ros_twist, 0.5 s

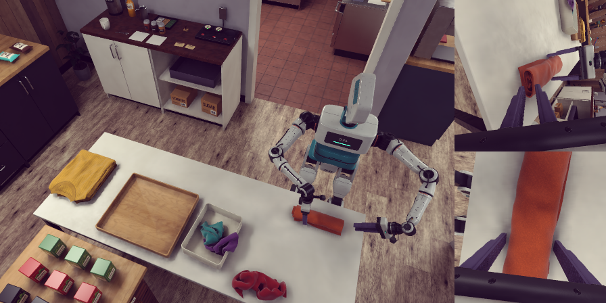R 529 -79 18, 0 17 -99, 100 3 0, 103. L 537 198 75, 0 -84 -54, -7 -54 84, 22. Base. Camera 1550 -184 1721, -59 -24 -77, -36 93 -1

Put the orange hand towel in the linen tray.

right_twist: {linear: {x: 0.001, y: -0.002, z: 0.018}, angular: {x: 0.00, y: 0.00, z: -0.02}}
right_gripper: {position: 0.107}
left_twist: {linear: {x: -0.001, y: -0.002, z: 0.003}, angular: {x: 0.00, y: -0.07, z: 0.01}}
left_gripper: {position: 0.027}
cmd_vel: {linear: {x: 0.000, y: 0.000}, angular: {z: 0.000}}
